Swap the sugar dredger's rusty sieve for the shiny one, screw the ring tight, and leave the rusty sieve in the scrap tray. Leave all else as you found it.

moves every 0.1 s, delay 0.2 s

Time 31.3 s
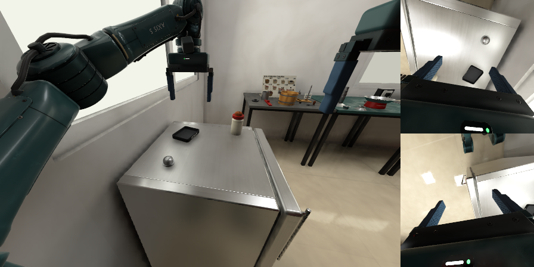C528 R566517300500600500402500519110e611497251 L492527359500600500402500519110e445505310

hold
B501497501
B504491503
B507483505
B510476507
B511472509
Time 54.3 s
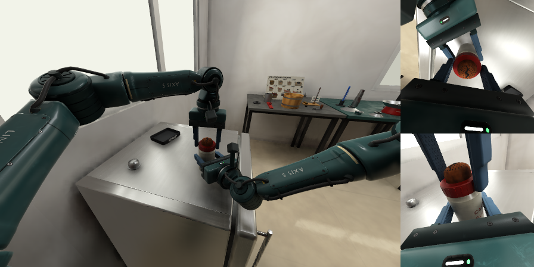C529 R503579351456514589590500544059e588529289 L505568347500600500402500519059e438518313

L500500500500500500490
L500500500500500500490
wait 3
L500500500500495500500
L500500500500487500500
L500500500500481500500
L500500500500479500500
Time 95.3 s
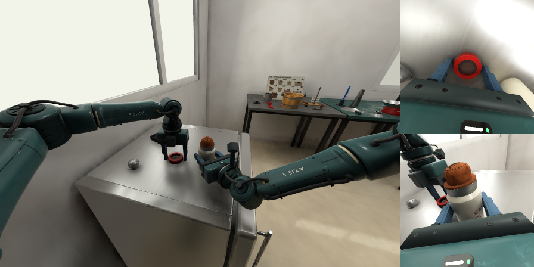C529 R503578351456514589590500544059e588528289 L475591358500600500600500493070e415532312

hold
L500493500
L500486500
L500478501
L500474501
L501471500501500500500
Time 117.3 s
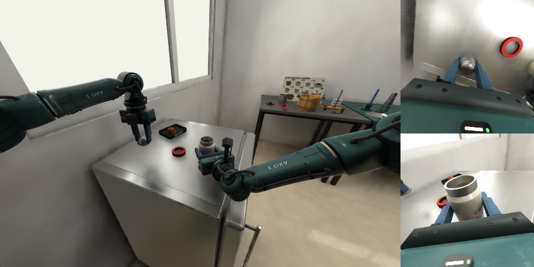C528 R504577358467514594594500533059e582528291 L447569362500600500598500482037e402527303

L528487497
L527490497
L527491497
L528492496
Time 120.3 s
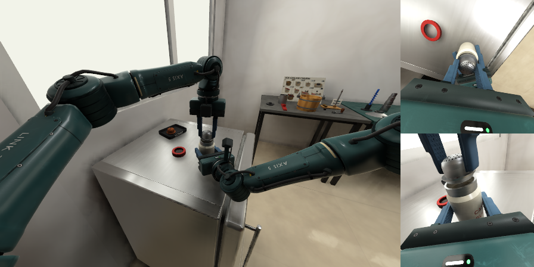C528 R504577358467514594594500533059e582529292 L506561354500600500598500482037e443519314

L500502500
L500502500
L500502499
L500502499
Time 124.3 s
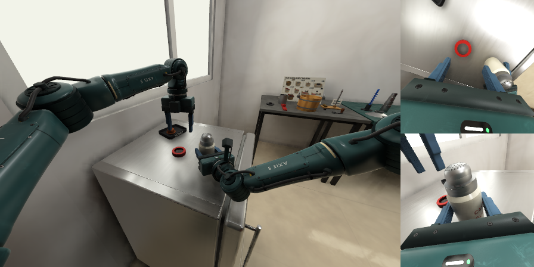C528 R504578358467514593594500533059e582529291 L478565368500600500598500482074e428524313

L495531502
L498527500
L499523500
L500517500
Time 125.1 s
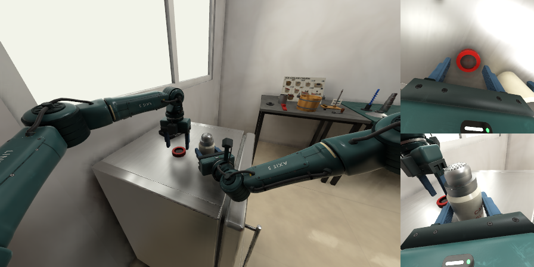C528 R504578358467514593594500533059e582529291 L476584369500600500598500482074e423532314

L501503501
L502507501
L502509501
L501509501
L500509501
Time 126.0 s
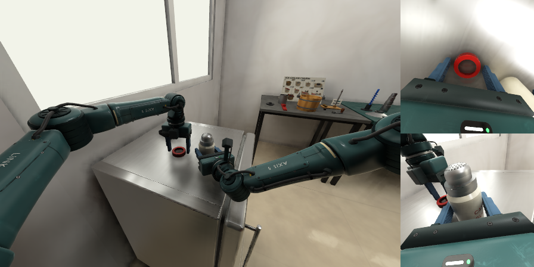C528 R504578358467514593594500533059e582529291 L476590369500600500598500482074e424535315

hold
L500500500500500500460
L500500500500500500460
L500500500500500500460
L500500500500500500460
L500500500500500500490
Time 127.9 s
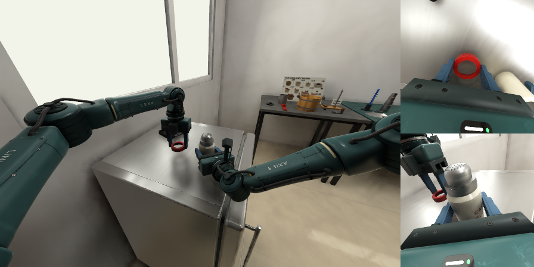C528 R504578358467514593594500533059e582529292 L476580369500600500598500482059e425530314

L506470498
L507471496
L509474494
L510478493
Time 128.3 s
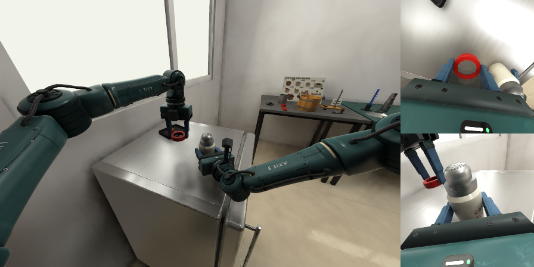C528 R504578358467514593594500533059e582529292 L478567368500600500598500482059e428523313

L512482493
L516485492
L520487491
L523489489
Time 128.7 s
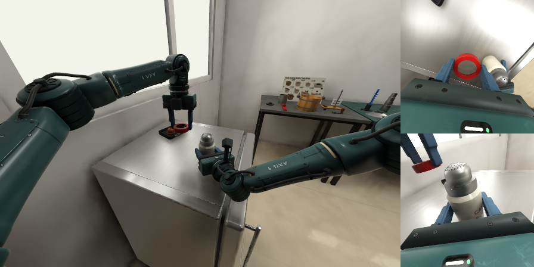C528 R503578358467514593594500533059e582529292 L483557365500600500598500482059e433519313

L525490487
L526492486
L526496486
L526502486
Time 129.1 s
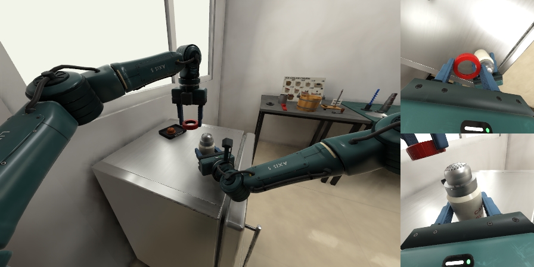C528 R504578358467514593594500533059e582529292 L494553360500600500598500482059e439516313

L524507487
L516510491
L508512495
L502512498
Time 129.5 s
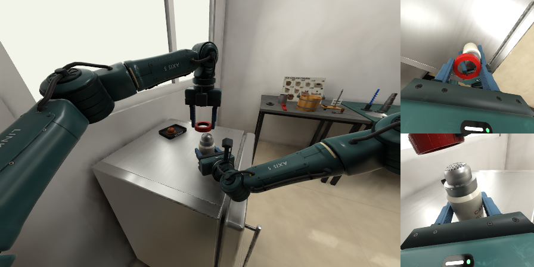C528 R504578358467514593594500533059e582529292 L505554354500600500598500482059e444517313

L500511500
L500506500
L500502499
hold
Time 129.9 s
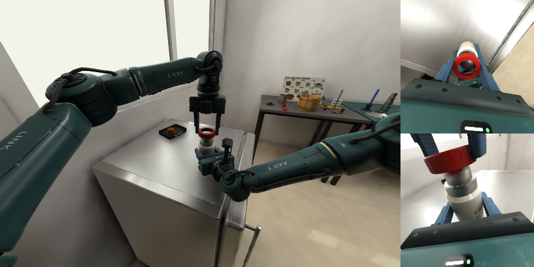C528 R503578358467514593594500533059e582529292 L506559354500600500598500482059e443519314

hold
hold
L500501501
L500503502
L501504502
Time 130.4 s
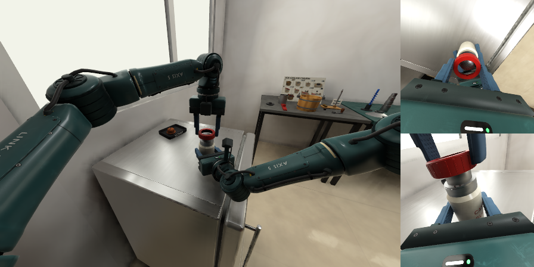C528 R504578358467514593594500533059e582529292 L506559354500600500598500482059e443519314

L501503501
L500503500
L500503500
L500503500
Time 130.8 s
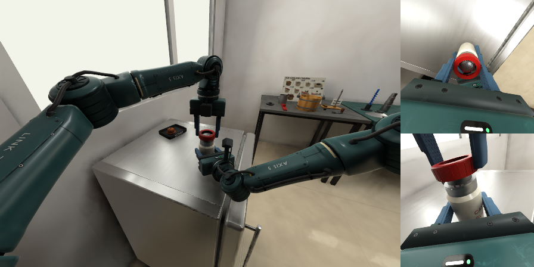C528 R504578358467514593594500533059e582529292 L506561354500600500598500482059e444520314

L500503500
L499503500
L500503500
L500503500
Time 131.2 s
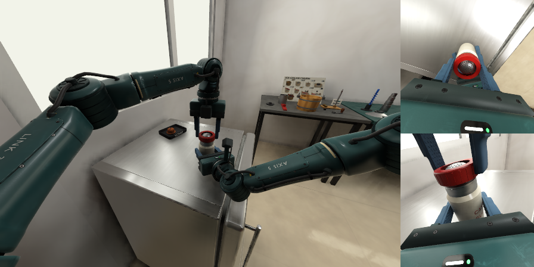C528 R504578358467514593594500533059e582529292 L506562354500600500598500482059e443520314

L500503500
L499503500
L500503500
L500504500
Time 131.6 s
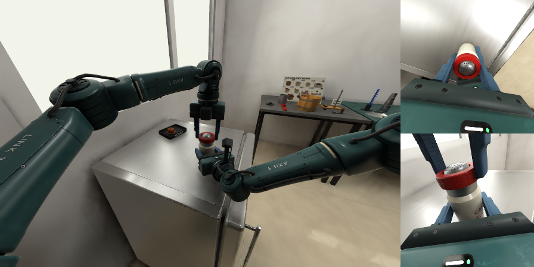C528 R504578358467514593594500533059e582529292 L506564354500600500598500482059e443521314

L500504500
L500503500
L500503500
L500504500
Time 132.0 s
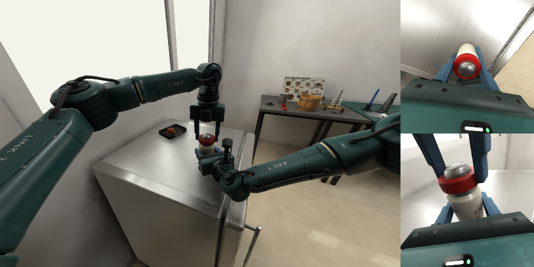C528 R503578358467515593594500533059e582529292 L506565354500600499598500482059e443522315

R500500500 L500500500
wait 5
L500500500500501500500
L500500500500507500500
L500501500500515500500
L500502500500518500500
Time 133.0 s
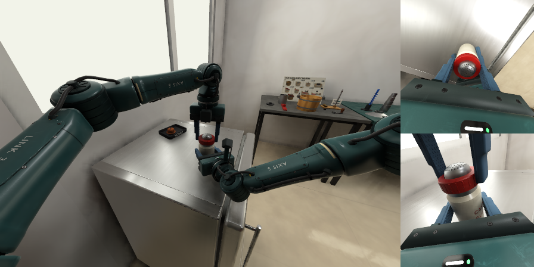C528 R504578358467514593594500533059e582529292 L506565354500600500598500480059e443522315

L500502500500518500500
L500502500500519500500
L500502500500519500500
L500502500500519500500
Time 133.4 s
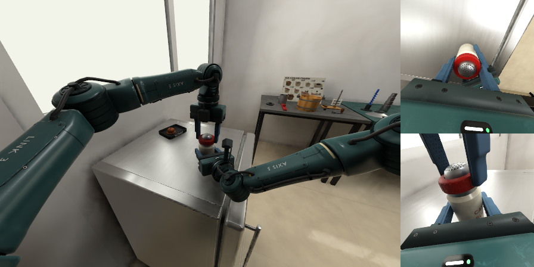C528 R503578359467514593594500533059e582529292 L506565354500600500589500454059e443523315

L500502500500519500500
L500502500500519500500
L500502500500519500500
L500502500500519500500
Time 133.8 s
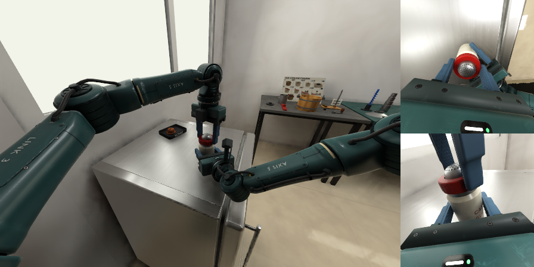C528 R503578359467514593594500533059e582529292 L506565354500600500572500431059e443523315

L500502500500518500500
L500502499500519500500
L500502499500519500500
L500502500500519500500
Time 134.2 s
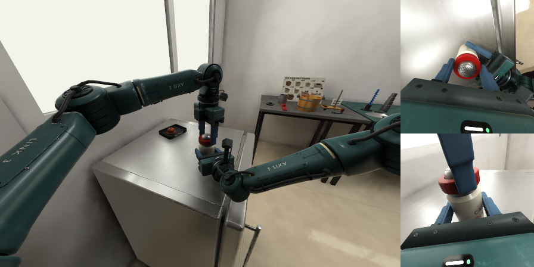C528 R503578359467514593594500533059e582529292 L506565354500600500550500413059e443524316

L500502500500519500500
L500502500500518500500
L500502500500519500500
L500502499500519500500
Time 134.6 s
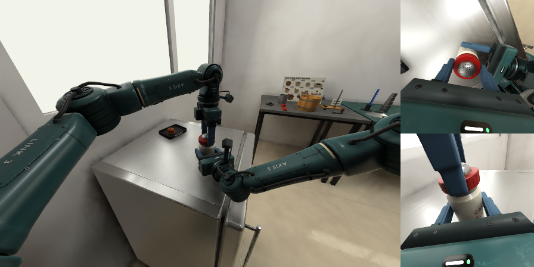C528 R504578359467514593594500533059e582529292 L506565353500600500523500403059e443525316

L500502499500519500500
L500502500500519500500
L500503500500519500500
L500502500500519500500
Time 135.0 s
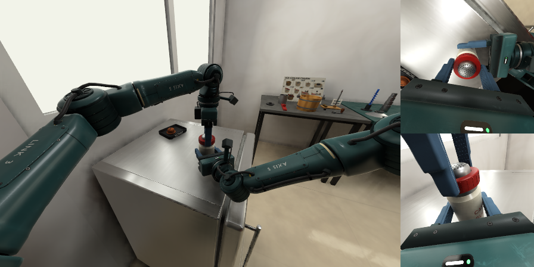C528 R504578358468514594594500533059e582529292 L506565353500600500494500400059e443525316

L500502500500519500500
L500502499500518500500
L500502499500518500500
L500502500500519500500
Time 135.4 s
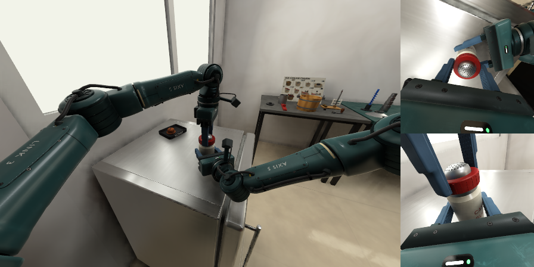C528 R504578359467514593594500533059e582529292 L506565353500600500466500406059e443526316

L500502500500519500500
L500502500500519500500
L500502500500519500500
L500502500500519500500
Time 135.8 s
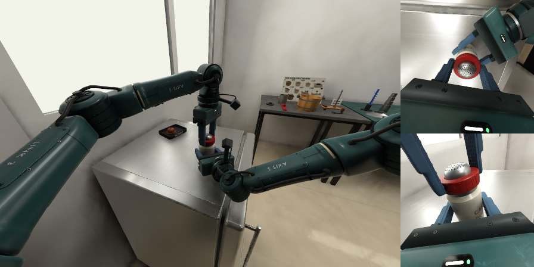C528 R504578359467514593594500533059e582529292 L506565353500600500441500419059e443527316

L500502500500519500500
L499502500500519500500
L499502500500519500500
L500502500500519500500
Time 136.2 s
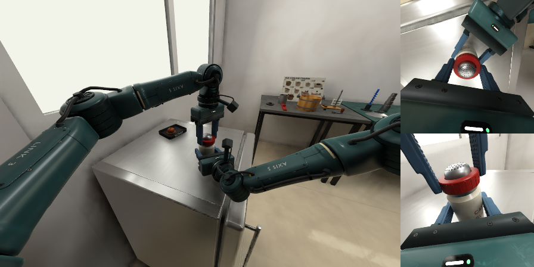C528 R504578359467514593594500533059e582529292 L505565353500600500420500440059e442527316

L500502500500518500500
L500502500500512500500
hold
hold
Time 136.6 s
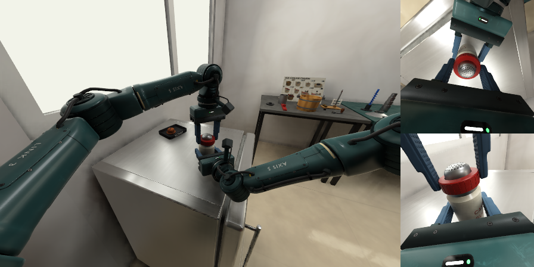C528 R504578359467514593594500533059e582529292 L505565353500600500407500463059e442528317

L500500500
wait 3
L500500500500500500514
L500500500500500500509
hold
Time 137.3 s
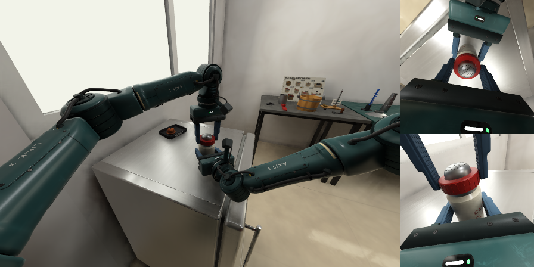C528 R503578358467514593594500533059e582529292 L505565353500600500406500465062e442528317

hold
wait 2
L499501501500493500500
L499502502500484500500
L499502502500472500500
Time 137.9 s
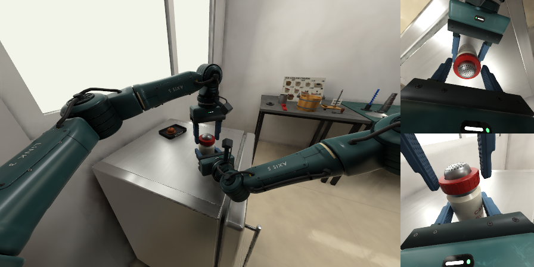C528 R503578358467514593594500533059e582529292 L505566353500600500408500461068e442528317

L500501500500460500500
L500500500500455500500
L500500500500454500500
L500500500500454500500
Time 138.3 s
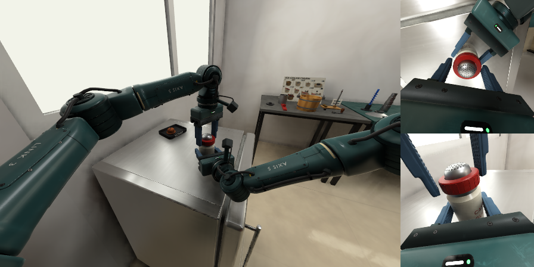C528 R504578358467514593594500533059e582529292 L505566353500600500442500419068e442527316

L500500500500454500500
L501500500500454500500
L501500500500454500500
L500500500500454500500
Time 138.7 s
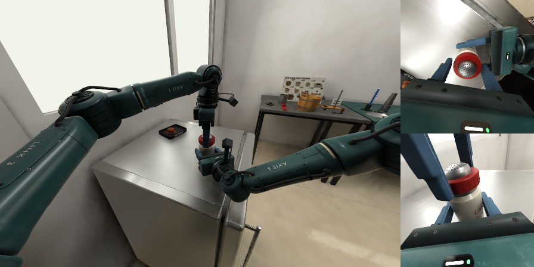C528 R503578358467514593594500533059e582529292 L506566353500600500509500400068e442526316

L499500500500454500500
L499500500500454500500
L500500500500454500500
L500500500500454500500e500493498
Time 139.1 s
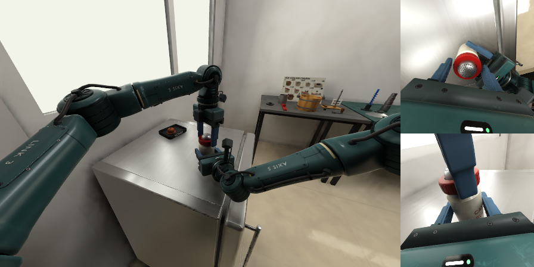C528 R503578358467514593594500533059e582529292 L506566354500600499572500430068e442525316

L500500500500457500500
L500499500500474500500
L500500500500492500500
hold
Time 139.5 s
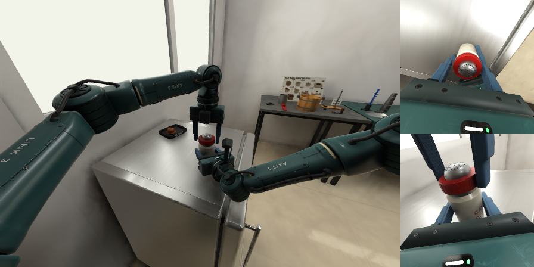C528 R503578358467514593594500533059e582529292 L506566354500600499598500481068e442523315

hold
L500500500500500500460
L500500500500500500460
L500500500500500500460
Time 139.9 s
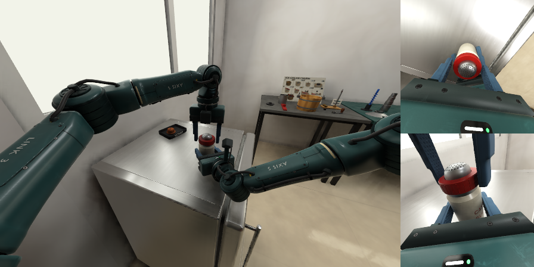C528 R504578358467514593594500533059e582529292 L506566354500600499598500482065e442523315

L500500500500500500490
L500500500500500500490
L500500500500500500490
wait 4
L500500500500504500500
L500500500500510500500
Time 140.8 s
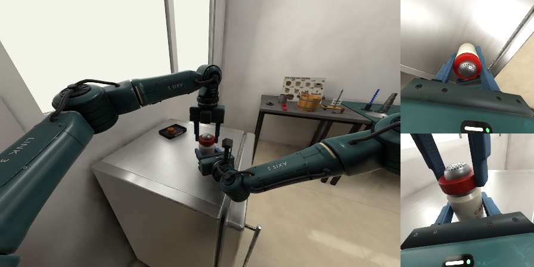C528 R503578358467514593594500533059e582529292 L506566354500600499598500482059e442523315

L500500500500514500500
L500500500500515500500
L500500500500515500500
L500500500500515500500
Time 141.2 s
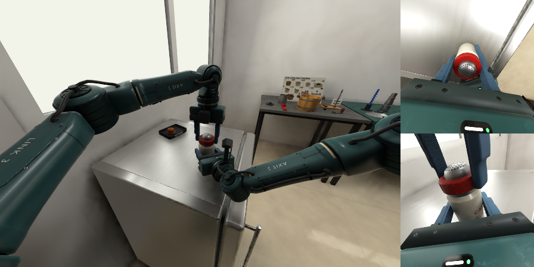C528 R503578358467514593594500533059e582529292 L506566354500600499593500464059e442524315

L500500500500515500500
L500500500500515500500
L500500500500515500500
L500500500500515500500
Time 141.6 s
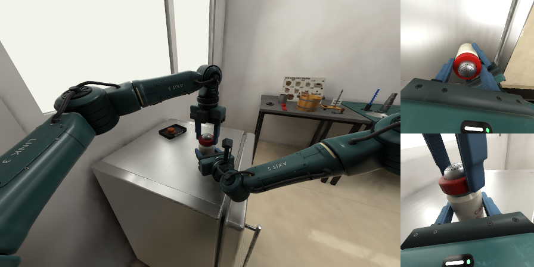C528 R503578358467514593594500533059e582529292 L506566354500600499582500443059e442524316

L500500500500515500500
L500500500500515500500
L500500500500515500500
L500500500500515500500
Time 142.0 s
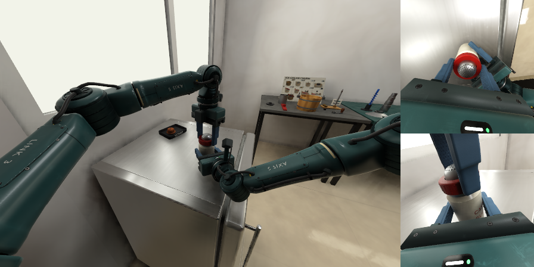C528 R503578358467514593594500533059e582529292 L506566353500600499567500426059e442525316

L500500500500514500500
L500500500500514500500
L500500500500515500500
L500500500500515500500
